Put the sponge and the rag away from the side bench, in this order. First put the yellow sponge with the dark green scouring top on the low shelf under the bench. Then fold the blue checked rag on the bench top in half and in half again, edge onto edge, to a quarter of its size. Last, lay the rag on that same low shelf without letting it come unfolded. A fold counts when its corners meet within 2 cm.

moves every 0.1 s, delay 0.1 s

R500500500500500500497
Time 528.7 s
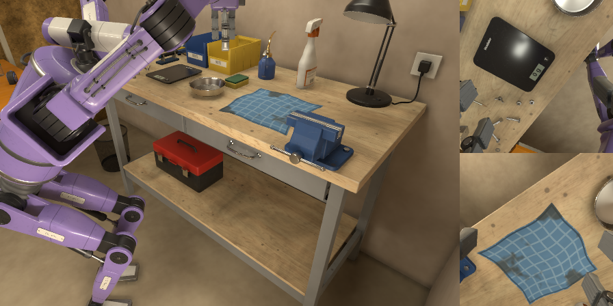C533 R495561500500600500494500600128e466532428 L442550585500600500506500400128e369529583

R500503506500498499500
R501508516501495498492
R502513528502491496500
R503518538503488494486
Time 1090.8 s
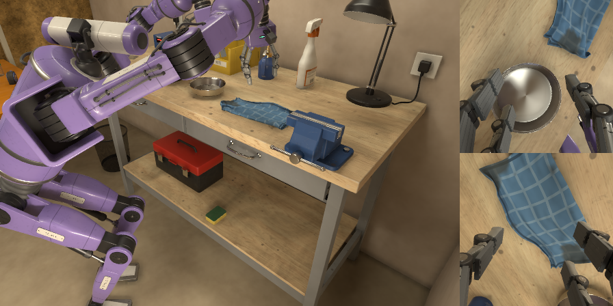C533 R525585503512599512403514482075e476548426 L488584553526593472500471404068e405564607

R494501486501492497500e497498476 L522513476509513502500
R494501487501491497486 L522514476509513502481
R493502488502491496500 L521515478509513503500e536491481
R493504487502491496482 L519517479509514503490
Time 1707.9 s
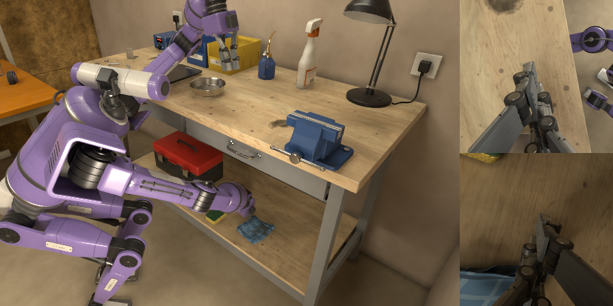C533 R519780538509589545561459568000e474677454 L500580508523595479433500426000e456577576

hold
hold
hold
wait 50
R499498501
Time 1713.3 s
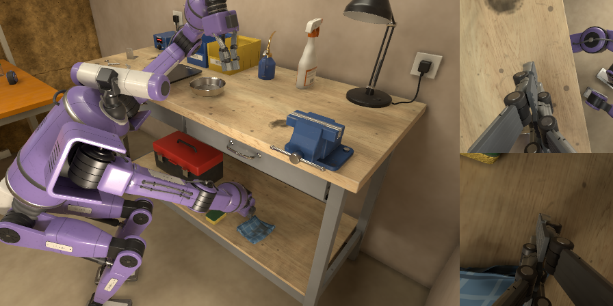C533 R519780538509589545561459568000e474677454 L500580508523595479433500426000e456577576

R498494501
R498489501
R499485500500501500500
R501485497498502498500
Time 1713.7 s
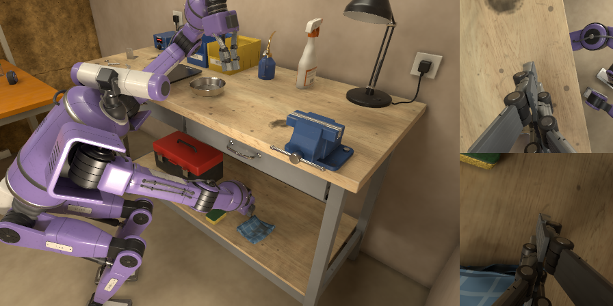C533 R518777538509589545561459568000e476675452 L500580508523595479433500426000e456577576

R502487494496503495500
R503491489493505491500
R505495484491507488500e512475504
R507498482491507488500e507483506
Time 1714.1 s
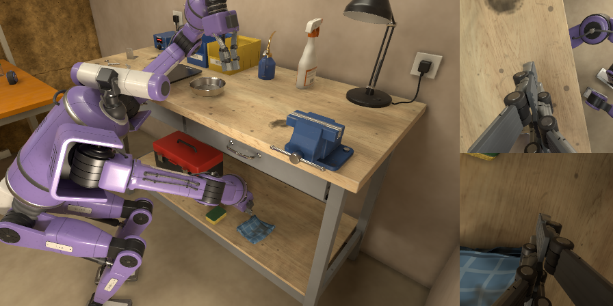C533 R519772535521590537561458567000e482666449 L500580508523595479433500426000e456577576

R508498482490508488500
R507498483490508487500
R506498484491508487500
R506498486492507489500
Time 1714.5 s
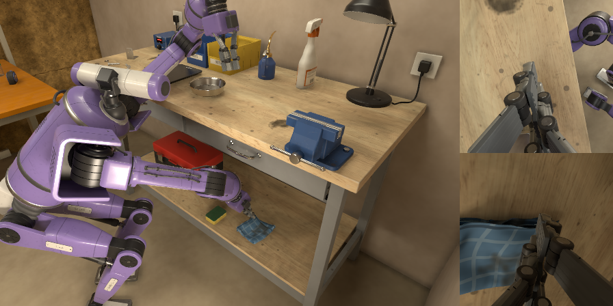C533 R523771527542588521560456566000e484661451 L500580508523595479433500426000e456577576

R504498489494505492500
R502499494497503496500
hold
R500501500499500500500
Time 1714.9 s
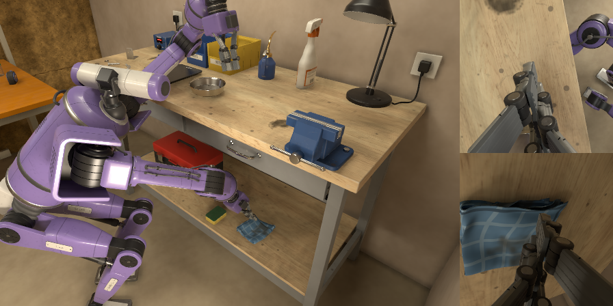C533 R524770523552585512560454566000e483662453 L500580508523595479433500426000e456577576

hold
hold
hold
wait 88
R500500499502503501500
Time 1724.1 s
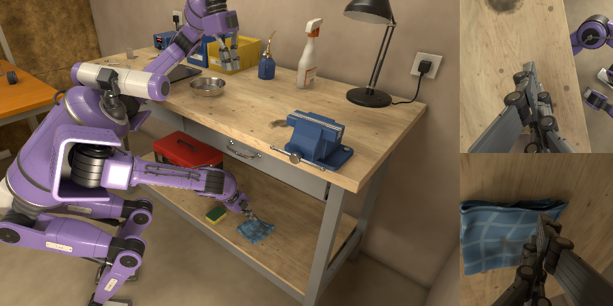C533 R524771523552585511560455566000e483662454 L500580508523595479433500426000e456577576

R499499497505507502500
R499498495508511503500
R499498495510513504500
R499499495510514505500
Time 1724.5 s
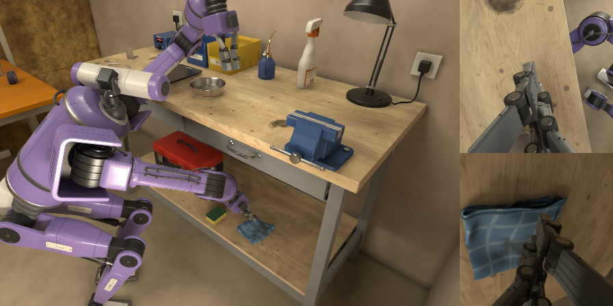C533 R524770521550586512569452554000e483662451 L500580508523595479433500426000e456577576

R498499495510513505500
R498498494510513505500
R499498494510514505500
R499498495510514505500
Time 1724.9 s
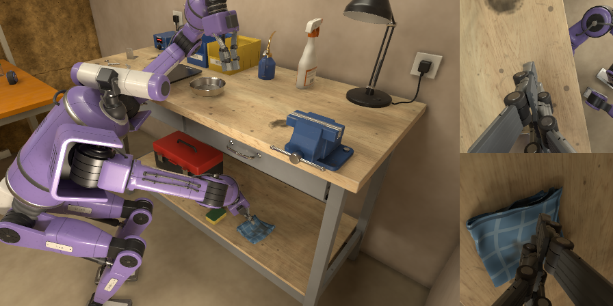C533 R523769519546587515582451530000e484664444 L500580508523595479433500426000e456577576

R498499494510514504500
R498498495510514504500
R499499494509514505500e500503486
R499499495509514505500e500503487
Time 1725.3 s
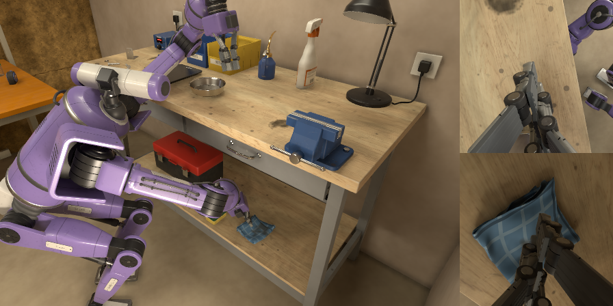C533 R522768517544588519589455504000e484667437 L500580508523595479433500426000e456578576

R499499495509514505500
R498499496509514505500
R500498495509515505500
R499499495509515506500
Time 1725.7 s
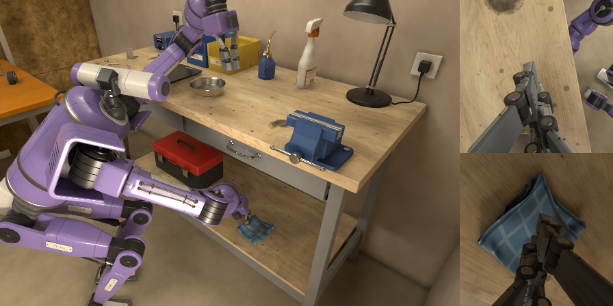C533 R522768514541588522590463478000e484669431 L500580508523595479433500426000e456578576

R499499496508514506500
R499500496508514506500
R499500496508515506500
R499499496507515506500
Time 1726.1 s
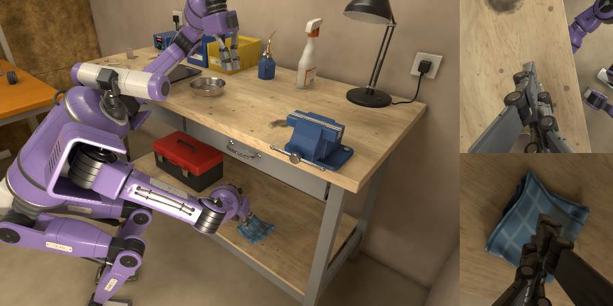C533 R522767512538589524585476454000e482672426 L500580508523595479433500426000e456578576

R499499496507515506500e497503493
R499499496507515506500
R499500497507514507500
R500500497507515507500
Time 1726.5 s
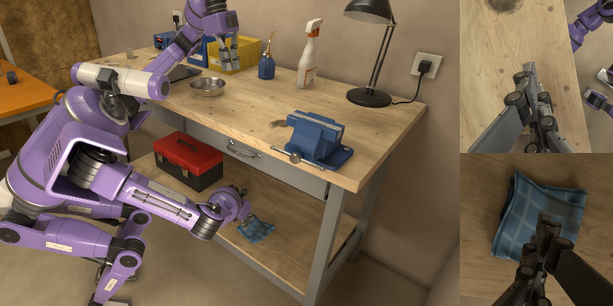C533 R521767511535590525574490433000e481674422 L500580508523595479433500426000e456577576

R501500496506515507500
R499501497506515507500
R500500498506515506500
R499501497505515506500
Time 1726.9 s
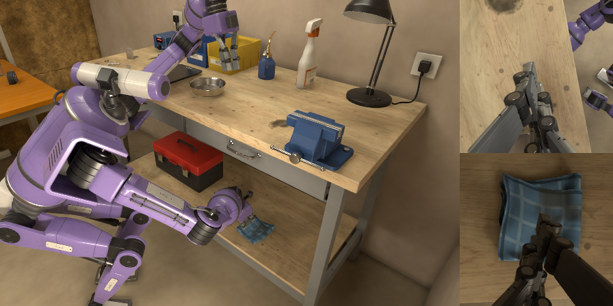C533 R521767509531591527556505418000e478677419 L500580508523595479433500426000e456577576

R500501497505516506500
R500502498505516506500
R500502499504516506500
R500501498504516506500e498504501
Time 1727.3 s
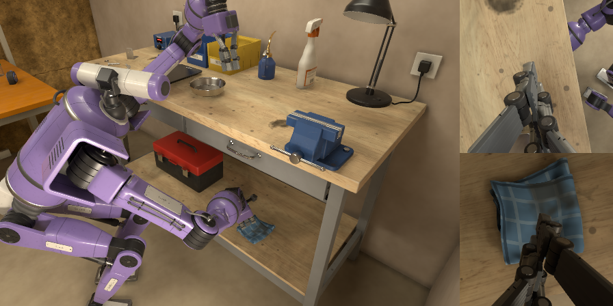C533 R521767508529592526534516407000e476681418 L500580508523595479433500426000e456577576

R500502498504516506500
R500502498503516506500
R500503499502516506500
R500503499502516506500
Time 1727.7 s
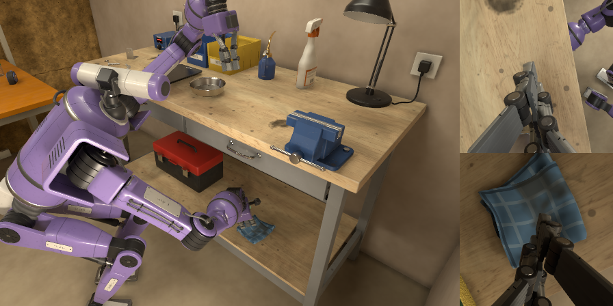C533 R521768507526594524508523403000e474683419 L500580508523595479433500426000e456578576

R500504499502517506500
R501504499502517506500
R500503500502516506500
R500504499501516506500
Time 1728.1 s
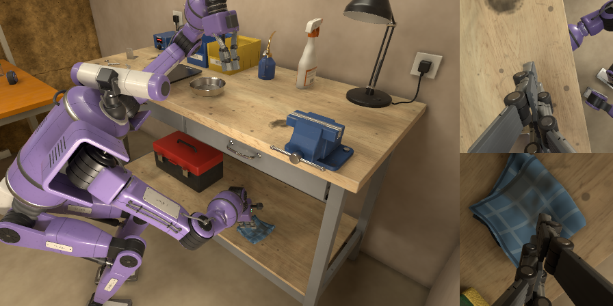C533 R521770507523595521481525405000e472685421 L500580508523595479433500426000e456577576

R500504499501517506500
R500505499501517506500
R501505500501517506500
R500506500501516506500
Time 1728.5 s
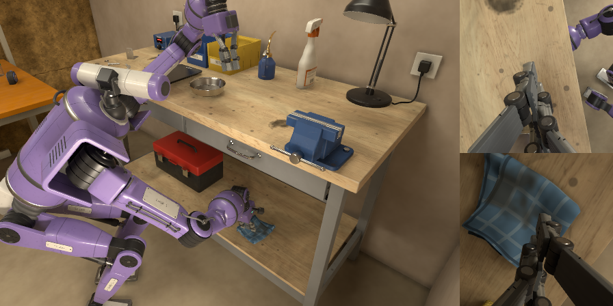C533 R521772507518597517455524414000e471688425 L500580508523595479433500426000e456577576

R500507500501515505500
R501510499501513504500
R500512500501509503500
R500513499
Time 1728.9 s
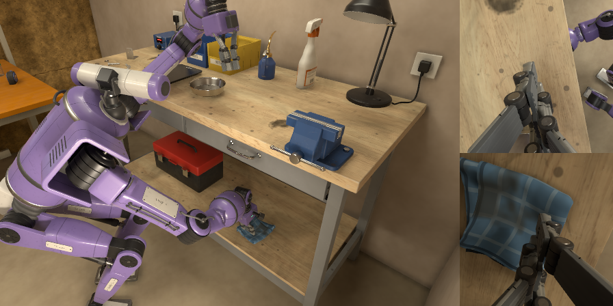C533 R521776507514598515436521426000e469689429 L500580508523595479433500426000e456577576

R500512500
R500510500
R500508500
R500504500
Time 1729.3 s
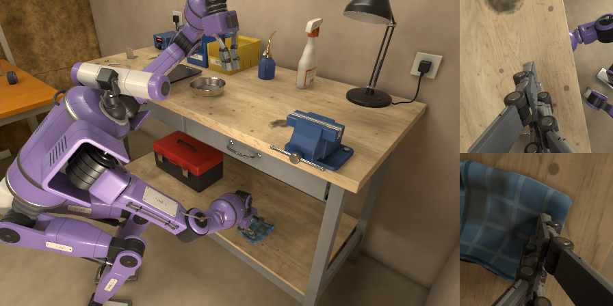C533 R521781507514598515434521428000e468690432 L500580508523595479433500426000e456577576

hold
hold
hold
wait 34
R501501499500497500500
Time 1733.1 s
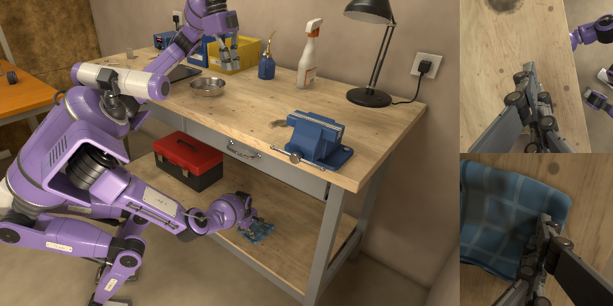C533 R521781507514598515434521427000e467691433 L500580508523595479433500426000e456578576

R503501498499493499500
R505500497498489498500
R506500496497485498500
R507500496497482498500
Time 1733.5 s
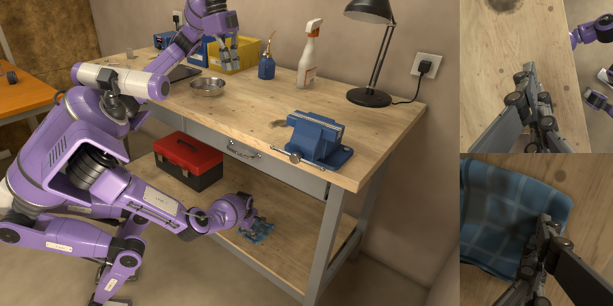C533 R523781506514598515445520419000e468690433 L500580508523595479433500426000e456578576

R508499495497482498500
R507500495497483498500
R507500496497483498500
R507500496497482498500
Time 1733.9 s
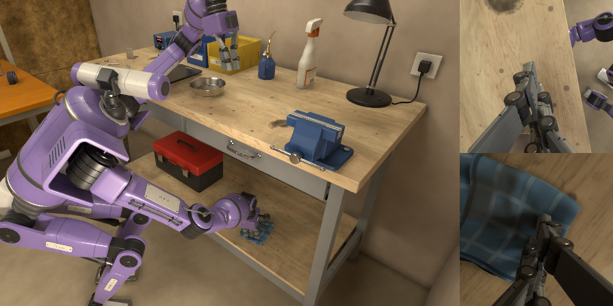C533 R526781504513598514469518406000e471687433 L500580508523595479433500426000e456578576

R506500497497482498500
R507500497497483498500
R507500498497483498500
R506500498497482498500
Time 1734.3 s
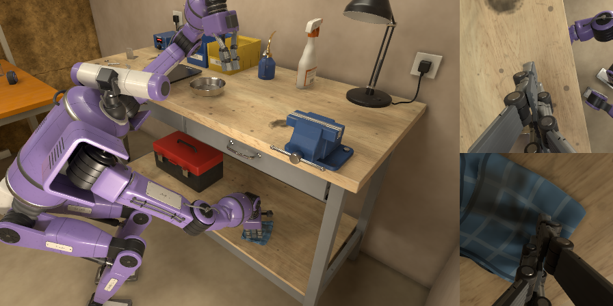C533 R529781502512598513496514401000e473685435 L500580508523595479433500426000e456578576

R506500499498482498500
R506500499498483498500
R506501499497483497500
R505501500497482497500
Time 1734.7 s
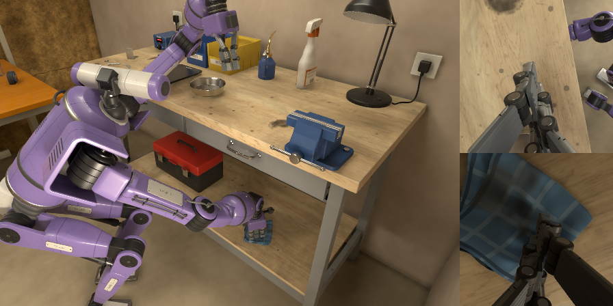C533 R532781502511599513523510403000e474683437 L500580508523595479433500426000e456578576

R506500500498482498500
R506501501498483498500
R505501501498483498500
R505501501498482498500
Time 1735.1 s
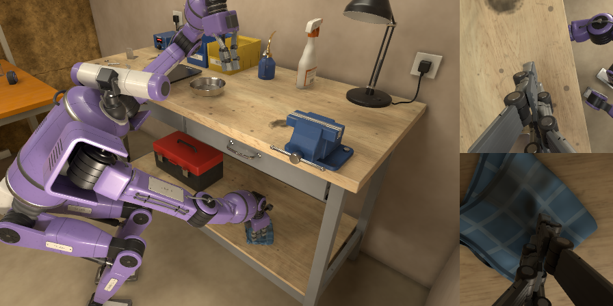C533 R534781502511599512549505413000e475681441 L500580508523595479433500426000e456577576

R506501501498483498500
R505501501498486498500
R503500501499490498500
R502496500499495498500
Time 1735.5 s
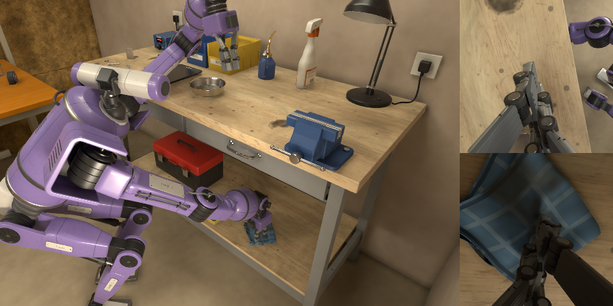C533 R536781503510599512568502427000e475679445 L500580508523595479433500426000e456577576

R501492499500498499500
R499486499
R497483500501500500500
R493482502
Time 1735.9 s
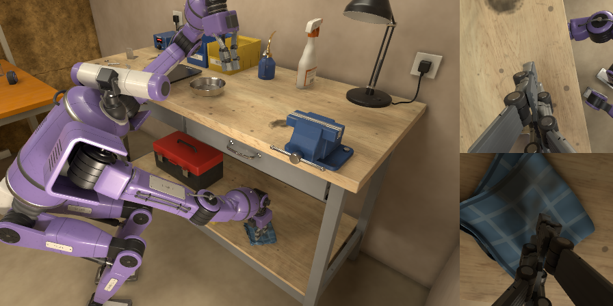C533 R536776502511599512571501429000e477678441 L500580508523595479433500426000e456578576

R487483504
R482485506499499501500
R478487507498499502500
R481490507
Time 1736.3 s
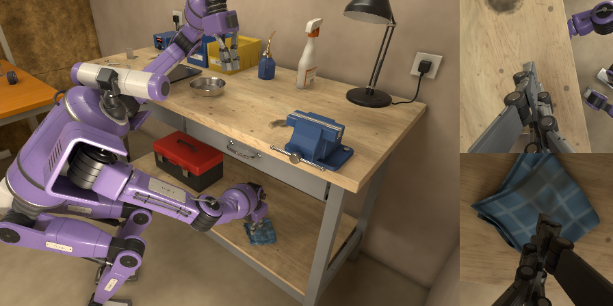C533 R529769504511599511571500430000e479677433 L500580508523595479433500426000e456578576

R486493505499499501500
R492497503
hold
R500500500
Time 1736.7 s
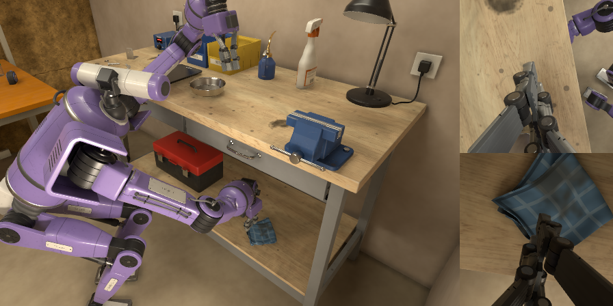C533 R524766506510599510572500430000e480676431 L500580508523595479433500426000e456578576

hold
hold
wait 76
R498501500499505501510
R496503500498509502528
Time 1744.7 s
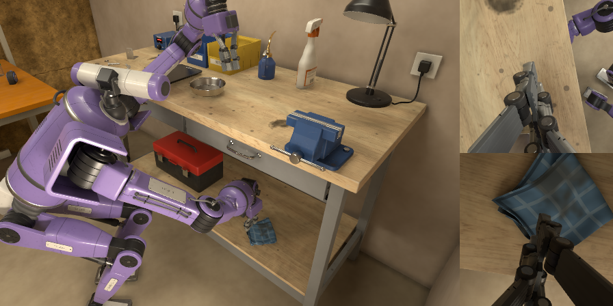C533 R524766506509599510571500430000e480676431 L500580508523595479433500426000e456578576

R495505501498513502500
R494505500498516503540
R493505500497518504540
R493506501497518503540
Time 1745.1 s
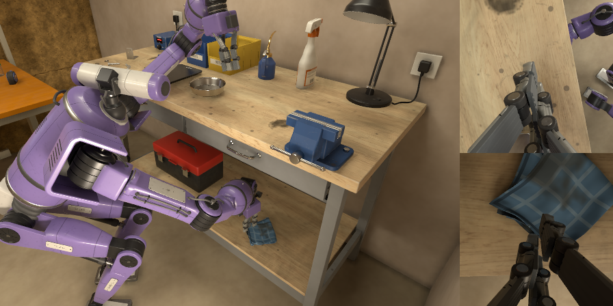C533 R522768506507600505554501416005e478677434 L500580508523595479433500426000e456578576

R493506501497517503540
R492506500497517503540
R493506500497516503532
R494507501498514503522
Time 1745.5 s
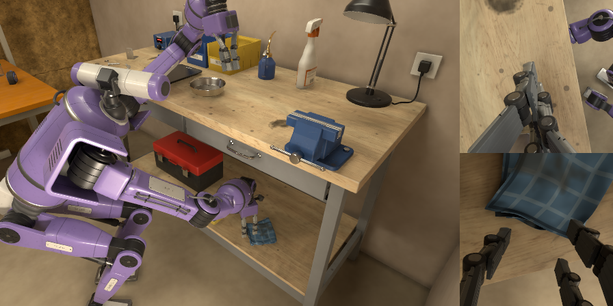C533 R518771506502600499530499405073e477679439 L500580508523595479433500426000e456578576

R496509500498511502500
R497511500498508501500
R499510500
R500507501
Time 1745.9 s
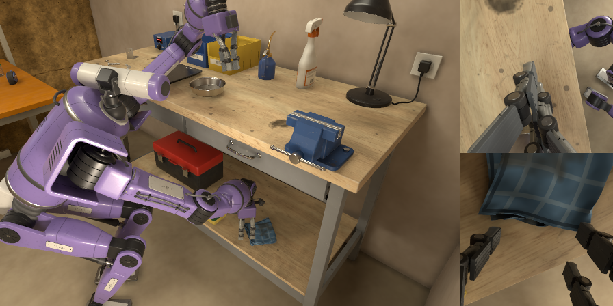C533 R517775506499600496515496401086e474680444 L500580508523595479433500426000e456578576

R500504500
hold
hold
hold
hold
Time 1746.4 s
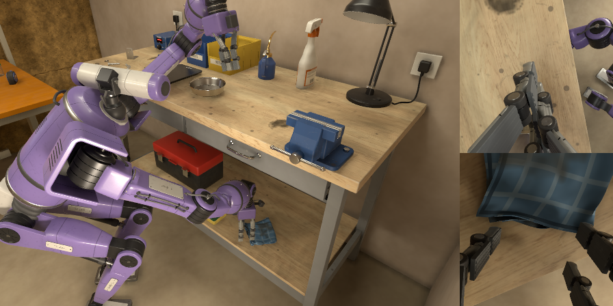C533 R517777506499600496515496401086e474681445 L500580508523595479433500426000e456578576

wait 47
R500502500
R500504500
R500506500
R500508500
R500507500500502500500
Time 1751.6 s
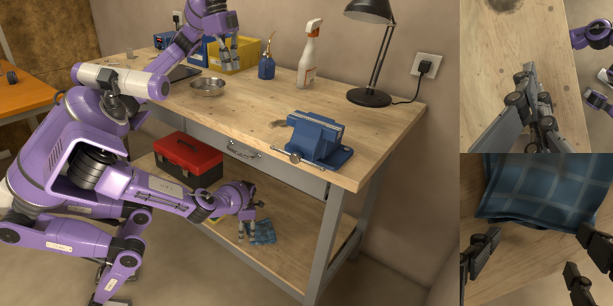C533 R517778506499600496515496401086e473681446 L500580508523595479433500426000e456578576

R501505500500503500500
R502503500500503500500
R502502500500503500500
hold
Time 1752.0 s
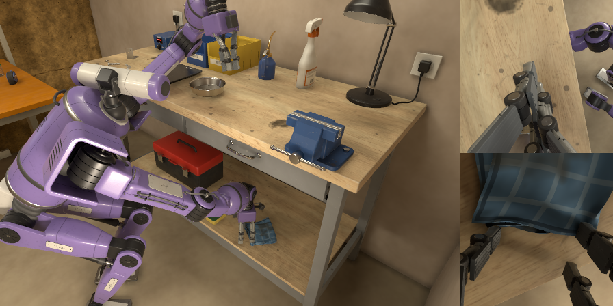C533 R517781506499600496512496401086e472682449 L500580508523595479433500426000e456578576

hold
hold
R500500500
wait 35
R500501500
R500503499
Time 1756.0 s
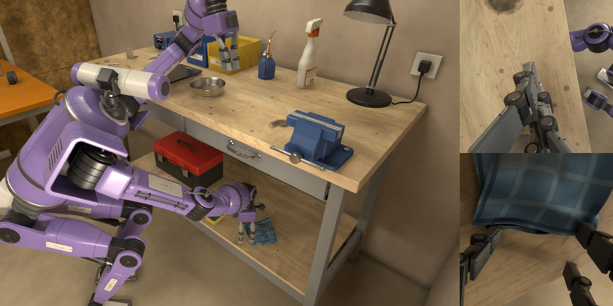C533 R518781506499600496510496401086e472682449 L500580508523595479433500426000e456578576

R500503499
R500503499
hold
R500503500
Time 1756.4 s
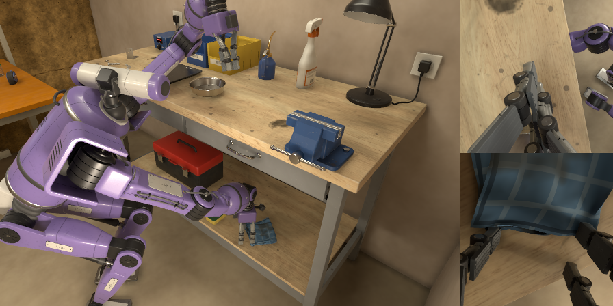C533 R518781506499600496510496401087e472682450 L500580508523595479433500426000e456578576

hold
hold
R499502499501500501497
R499502499501500501509
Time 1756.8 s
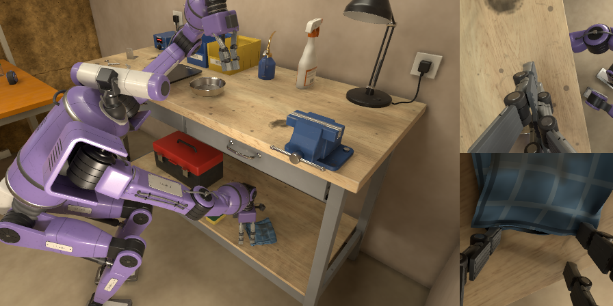C533 R518782507499600496510496401087e471682450 L500580508523595479433500426000e456578576

hold
hold
hold
hold
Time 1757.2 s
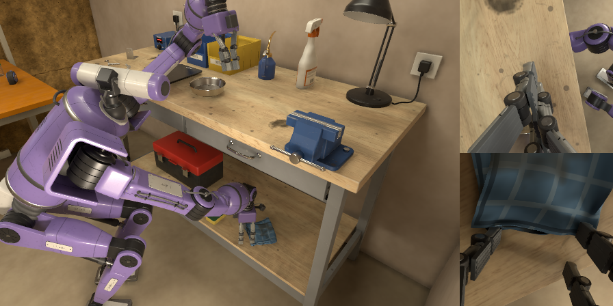C533 R518781506499600496510496401086e472682450 L500580508523595479433500426000e456578576

hold
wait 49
R500503500499500500500
R500503500498500500500
R499503499
